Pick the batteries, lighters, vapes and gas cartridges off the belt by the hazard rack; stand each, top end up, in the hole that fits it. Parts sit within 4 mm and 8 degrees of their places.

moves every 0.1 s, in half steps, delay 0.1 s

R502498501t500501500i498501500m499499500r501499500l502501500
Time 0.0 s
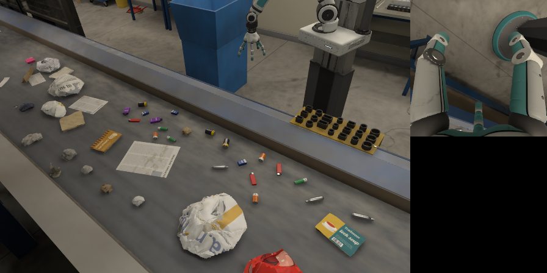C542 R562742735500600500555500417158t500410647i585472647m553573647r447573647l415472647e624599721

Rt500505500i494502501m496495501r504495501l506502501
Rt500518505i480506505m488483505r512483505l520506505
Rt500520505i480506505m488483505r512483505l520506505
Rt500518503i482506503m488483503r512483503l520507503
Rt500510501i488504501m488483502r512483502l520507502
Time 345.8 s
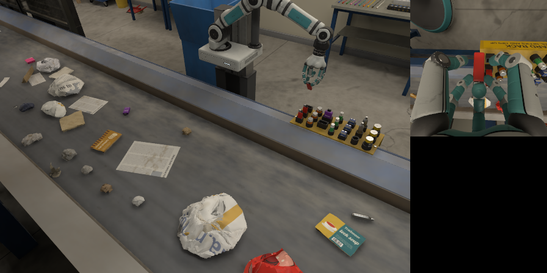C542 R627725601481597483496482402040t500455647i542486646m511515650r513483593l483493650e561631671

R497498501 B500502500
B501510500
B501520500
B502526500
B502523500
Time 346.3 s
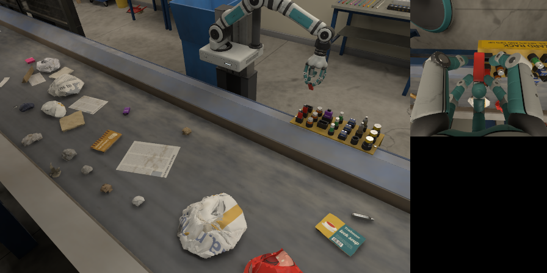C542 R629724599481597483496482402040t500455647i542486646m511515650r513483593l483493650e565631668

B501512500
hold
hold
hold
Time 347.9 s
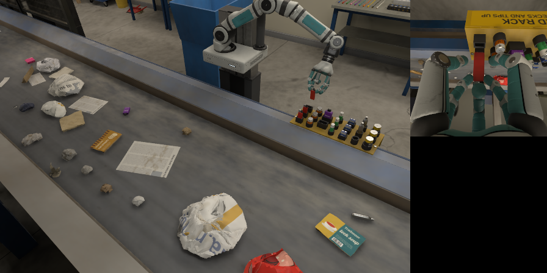C542 R631729590459580456504454412040t500455647i542486646m511515650r513483593l483493650e578638667

R495532498490500508500
R496522500
R496510500
hold
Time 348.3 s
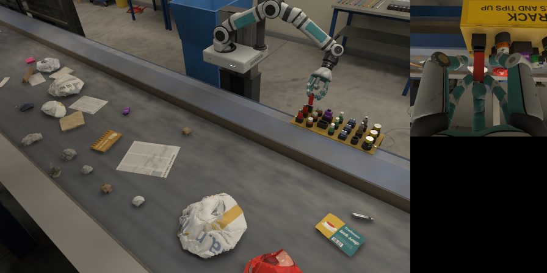C542 R630737588451569446510443418040t500455647i542486646m511515650r513483593l483493650e582644667

hold
hold
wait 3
R497506503494494504500
R496512505490490507500
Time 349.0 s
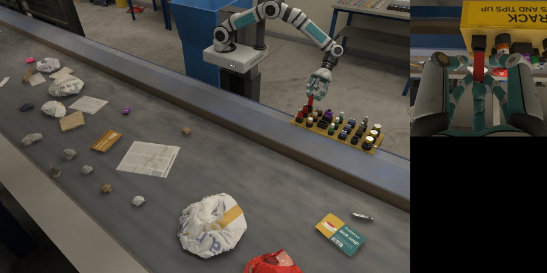C542 R629737588451569446510443418040t500455647i542486646m511515650r513483593l483493650e582644666

R496510505493494506500
R497506503
R497508501
R497510501
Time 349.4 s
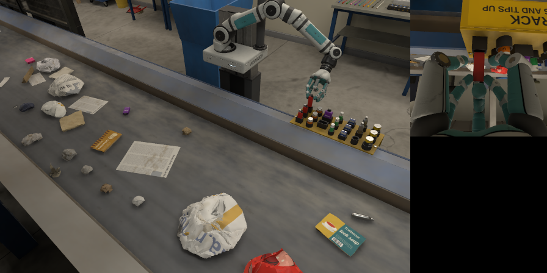C542 R629740589451564441516440421040t500455647i542486646m511515650r513483593l483493650e583645667

R497516501
R497522501
R498524499
R498522499
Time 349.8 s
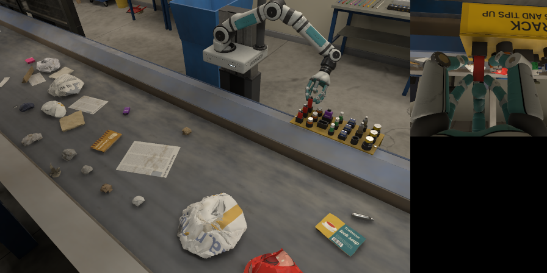C542 R629743589451564441516440421040t500455647i542486646m511515650r513483593l483493650e584647667

R497516501
R497510501
R497504501
hold
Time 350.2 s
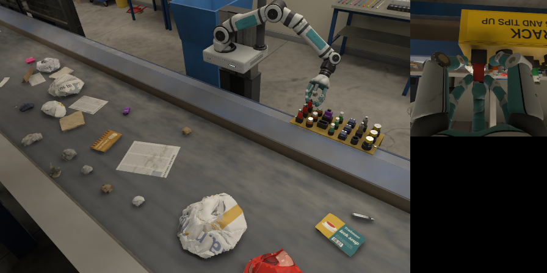C542 R629747589451564441516440421040t500455647i542486646m511515650r513483593l483493650e585650666

hold
Rt500494500i506498500m504505500l494498500
hold
Rm504505500l494498500
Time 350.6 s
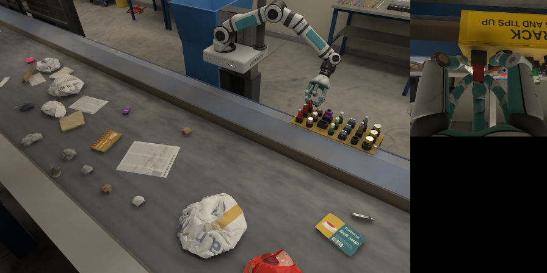C542 R629748589451564441516440421042t500453647i544486646m512515650r513483593l482493650e585650666

Rm504505500l494498500
Rm504506499l493499499
Rm503506499l493499499
Rm503506499l493499499
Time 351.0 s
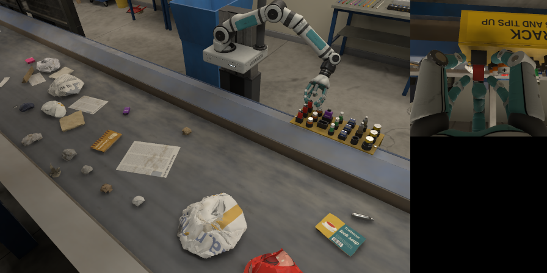C542 R629748589451564441516440421050t500449647i548485646m516521649r513483593l476490650e585650666

Rm503505499l494499499
Rm502503498l496499498
Rl498500498
hold
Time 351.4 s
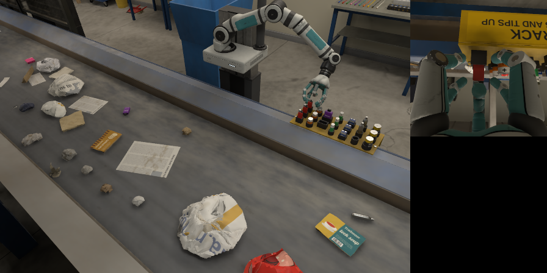C542 R629748589451564441516440421054t500449647i548485646m520527648r513483593l468489648e585650666

hold
R496474500
R496448500
R491440500501500498500
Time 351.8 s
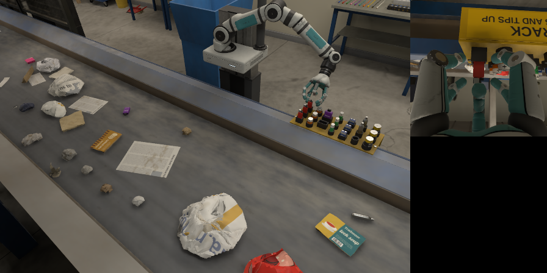C542 R629744588451564441516440421055t500449647i548485646m520528646r513483593l467490647e585649667

R483446499502500496500
R460450497507500494500
R433452494513500491500
R399462491523500484500
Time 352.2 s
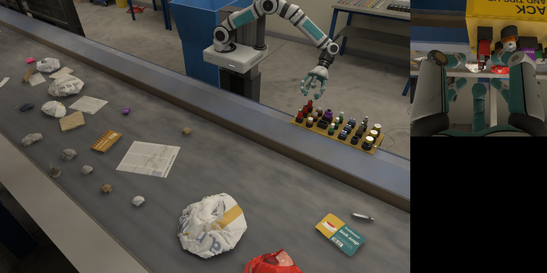C542 R624733588454568443514443419055t500449647i548485646m520528646r513483593l467490647e579639668

R373472490530500478500
R359486491536500474500
R359498491538500474500
R361506492537500473500
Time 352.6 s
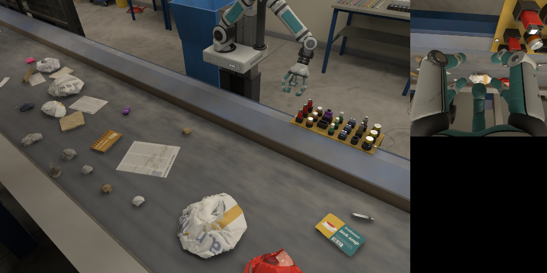C542 R597729587467586461506461408055t500449647i548485646m520528646r513483593l467490647e558620669

R362512494537500473500
R362516499536500474500
R361518501535500476500
R363520502530500478500
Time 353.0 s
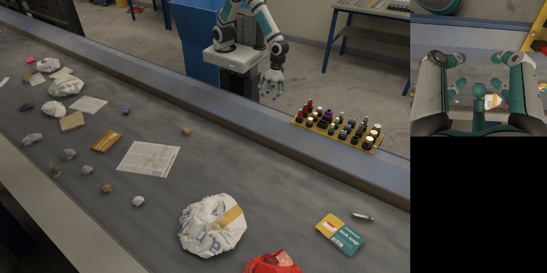C542 R567733586486598485501485401055t500449647i548485646m520528646r513483593l467490647e538612668

R364520504525500483500
R363520506519498487500
R364522509513498491500
R365522511507496494500
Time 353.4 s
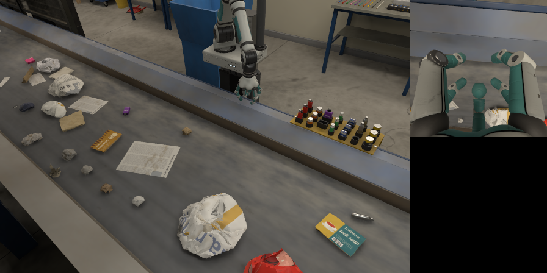C542 R542737587498600501501501400055t500449647i548485646m520528646r513483593l467490647e525611665

R366522514505494498500
R365522516505492498500
R367522517505488498500
R366522518505486498500
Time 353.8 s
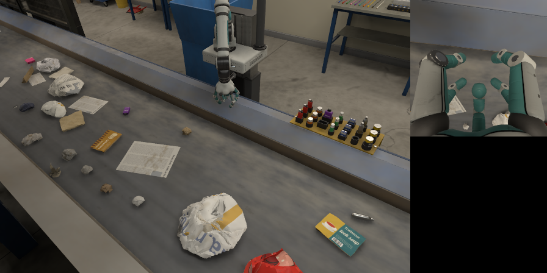C542 R512742590502600506505506400055t500449647i548485646m520528646r513483593l467490647e514612662

R368522519505486498500
R367522521504486500500
R368524524504484500500
R368524524504484500500
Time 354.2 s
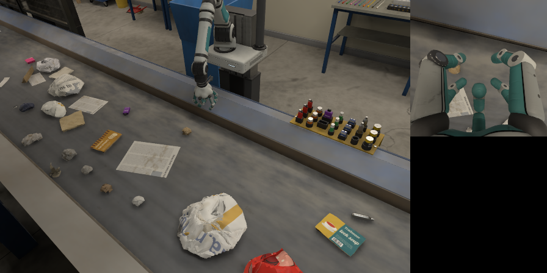C542 R480748594504599511516510402055t500449647i548485646m520528646r513483593l467490647e502615658

R368524526504484500500
R369524526507484499500
R369524528507486499500
R370526531506486501500
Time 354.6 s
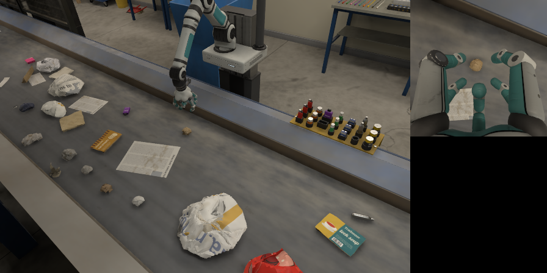C542 R451754600506599516528514405055t500449647i548485646m520528646r513483593l467490647e488621655

R371526533506484501500
R371526533506484501500
R371526533504484500500
R372528536504484500500
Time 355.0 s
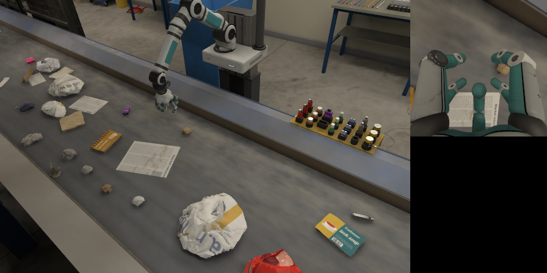C542 R423760607505598521538517409055t500449647i548485646m520528646r513483593l467490647e473631653

R373528539506486501500
R373528539508486501500
R374528540506484501500
R375530542505484502500
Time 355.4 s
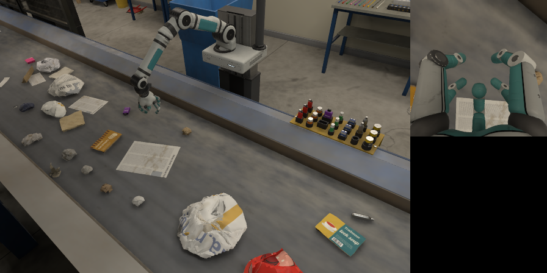C542 R395766615504597526548520415055t500449647i548485646m520528646r513483593l467490647e458645654

R377530543505486502500
R393530537505488502500
R413528531505490502500
R441520524503492503500
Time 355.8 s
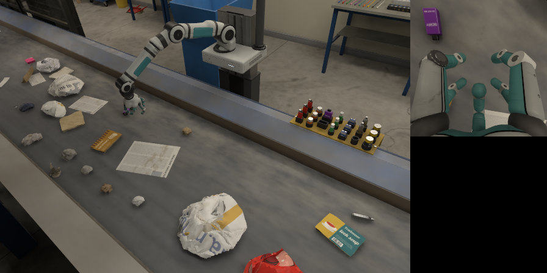C542 R371773624502596529556523421055t500449647i548485646m520528646r513483593l467490647e446664657

R463512514501496503500
R482504505
hold
R502498501
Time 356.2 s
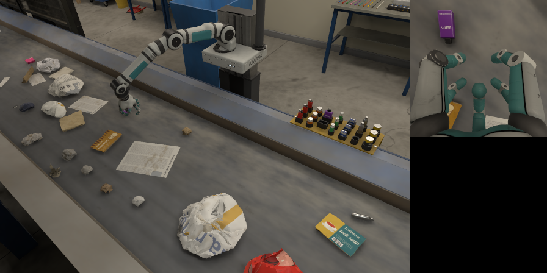C542 R363776627501595530558524422055t500449647i548485646m520528646r513483593l467490647e442674658

hold
B500499500
B500491500
B499476500
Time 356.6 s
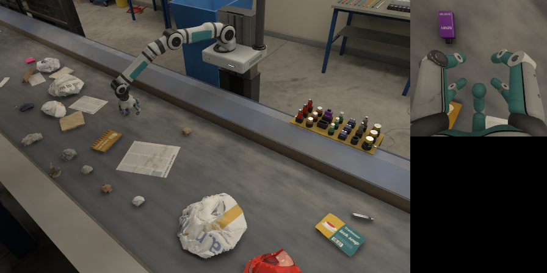C542 R363776627501595531558525422055t500449647i548485646m520528646r513483593l467490647e442674658

B499461500
B498451500
B498449500
B499455500
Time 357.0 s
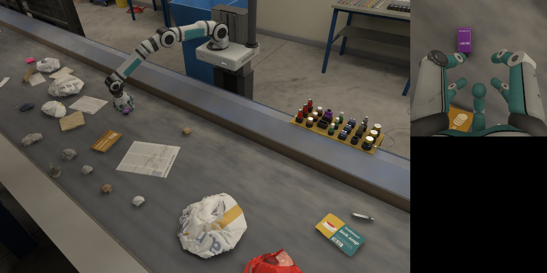C542 R350776639501595531558525422055t500449647i548485646m520528646r513483593l467490647e430674668

B499467500
B499483500
hold
hold
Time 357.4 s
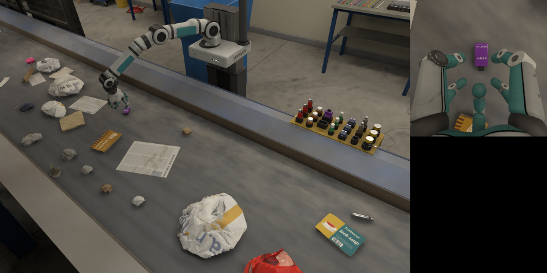C542 R340776647501595530558524422055t500449647i548485646m520528646r513483593l467490647e420674678

hold
hold
hold
hold
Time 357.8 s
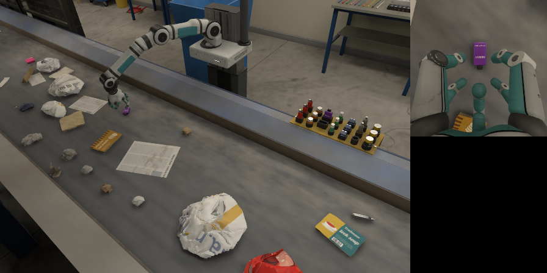C542 R341776647501595531558525422055t500449647i548485646m520528646r513483593l467490647e420674677

hold
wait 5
R503500503
R504516515
R506532529
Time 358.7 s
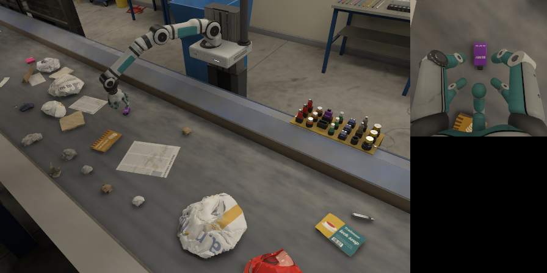C542 R341776647501595531558525422055t500449647i548485646m520528646r513483593l467490647e420674678

R508548535
R507554532
R504550520
R503536508
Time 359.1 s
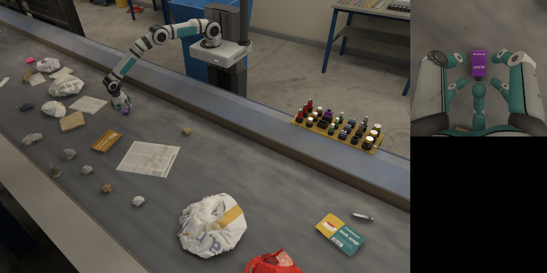C542 R342786653501595531558525422055t500449647i548485646m520528646r513483593l467490647e418675679

R504524502
R502514501
hold
hold
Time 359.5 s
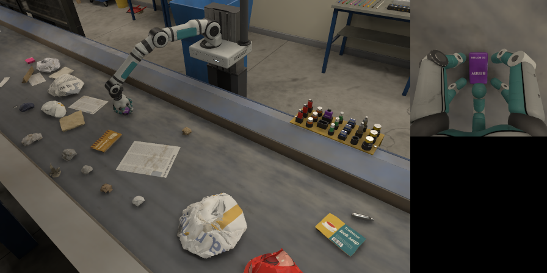C542 R343792654501595531558525422055t500449647i548485646m520528646r513483593l467490647e418680679

hold
hold
hold
R505498502
hold
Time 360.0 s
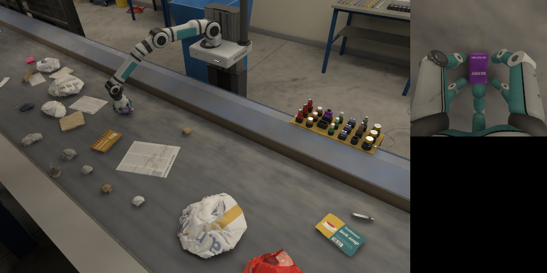C542 R343792654501595531558525422055t500449647i548485646m520528646r513483593l467490647e418680679

R504496502
hold
hold
Rm499498500l502500500
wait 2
Rm499498500l502501500
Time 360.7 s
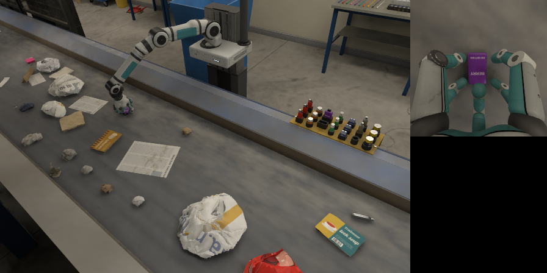C542 R343792654501595531558525422054t500449647i548485646m519527646r513483593l468490646e418679679

hold
Rm499498500l502501500
Rm499498500l502501500
Rm499498500l502501500
Rm498498500l502501500
hold
Rm498498500l502500500
Rl502500500
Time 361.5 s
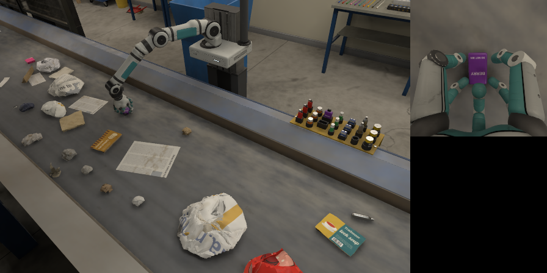C542 R343792654501595531558525422051t500449647i548485646m517523646r513483593l472491647e418679679

Rm499498500
Rm499498500l502501500
hold
Rm498498500
Rl502501500
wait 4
R502504501
R501504503
R502490505502500501500
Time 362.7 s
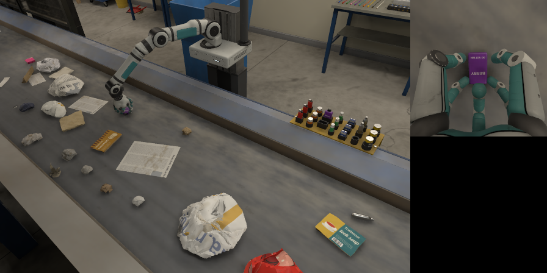C542 R343792654501595530558525422049t500449647i548485646m516521647r513483593l473491647e418679679

R500470509
R500458520502498501500
R501456531503500499500
R503460537503500499500
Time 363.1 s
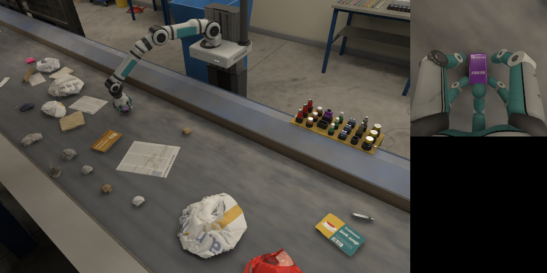C542 R343789655500595531558526423049t500449647i548485646m516521647r513483593l473491648e418674680

R502470538504500500500
R501478536
R501482531
R502468519
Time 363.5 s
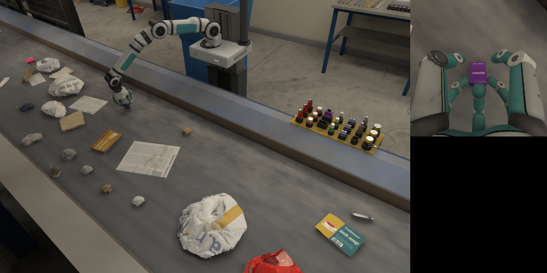C542 R343781664500594534558527423049t500449647i548485646m515521647r513483593l473491648e418666683

R503448508
R504428502
R502418501
R502426501
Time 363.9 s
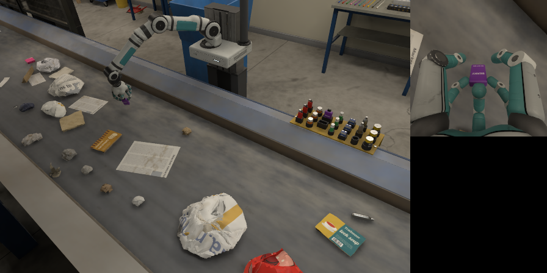C542 R343774666500594534558527423049t500449647i548485646m515521647r513483593l473491648e420658686

R502444501
R502470501
R501488503
R501498503
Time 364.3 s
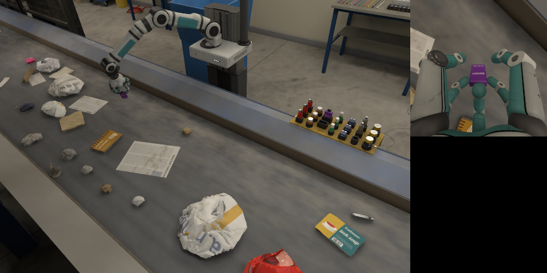C542 R343760666500594534558527423049t500449647i548485646m515521647r513483593l473491648e423652687

hold
R503498503500502500500
R503492517500516500500
R505486533497532501500
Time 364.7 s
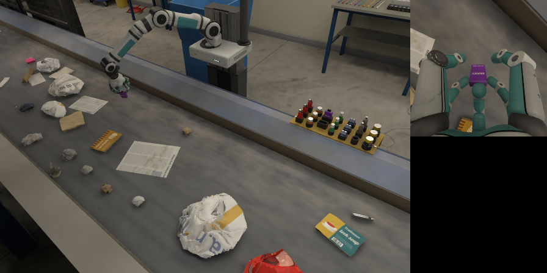C542 R343759666501594534558527423049t500449647i548485646m515521647r513483593l473491648e422652687

R505480553493550501500
R507476567490564502500
R509470577489574504500
R512470580491580505500
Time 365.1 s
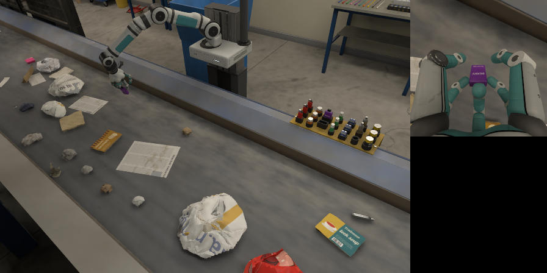C542 R344756676510595528527524407049t500449647i548485646m515521647r513483593l473491648e421648694

R513468583492582507500
R515468584491582509500
R515468584493582510500
R516468582495582511500
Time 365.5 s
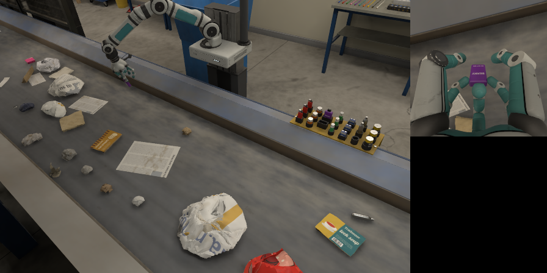C542 R346750691517597514474519405049t500449647i548485646m515521647r513483593l473491648e423639707

R516468580497582512500
R518468581500582511500
R520468582501580512500
R521468580503580512500
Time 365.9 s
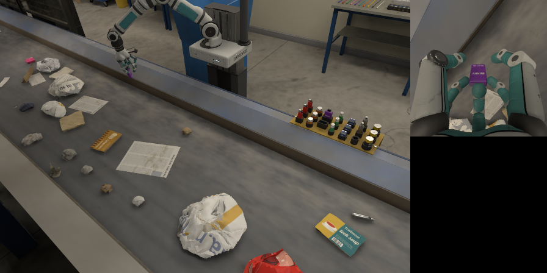C542 R350743711512599500418510444049t500449647i548485646m515521647r513483593l473491648e429629719

R520468577504582511500
R520470577507582510500
R522470578509582509500
R522470578509582509500
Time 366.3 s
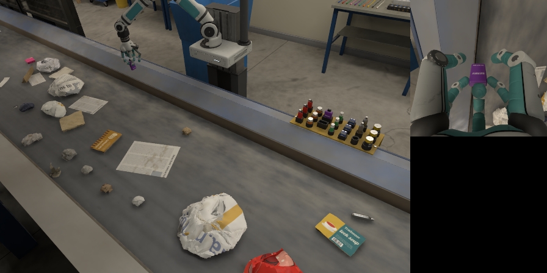C542 R353737728503600498400503503049t500449647i548485646m516521647r513483593l473491648e438620726

R522468578510582507500
R523468576511582505500
R522468573512582503500
R522470573513582499500
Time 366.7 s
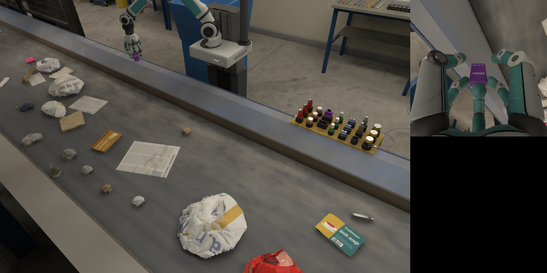C542 R357730745498600505420496560049t500449647i548485646m516521647r513483593l473491648e445615731

R521470575513582499500
R522472573514580498500
R519474566511572496500
R517478554508560497500
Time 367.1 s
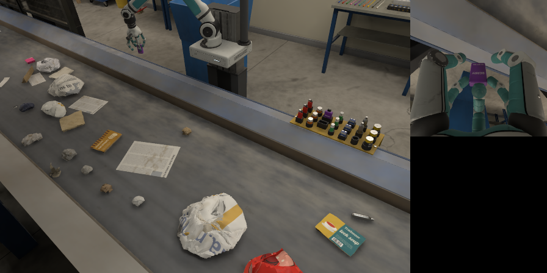C542 R362724762505599514469488594049t500449647i548485646m516521647r513483593l473491648e447615734

R513482539505544498500
R508488526503530497500
R506494511503516499500
R503496503
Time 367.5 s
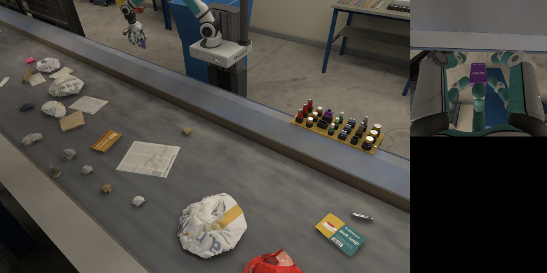C542 R365721771512598514504485599049t500449647i548485646m516521647r513483593l473491648e446616737

hold
R503498499
hold
hold
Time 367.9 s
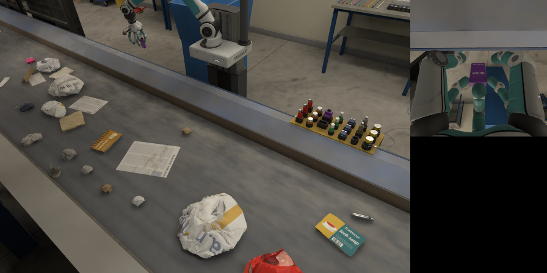C542 R365721771512598515506484599049t500449647i548485646m516521647r513483593l473491648e446616737

hold
R503498497
hold
hold
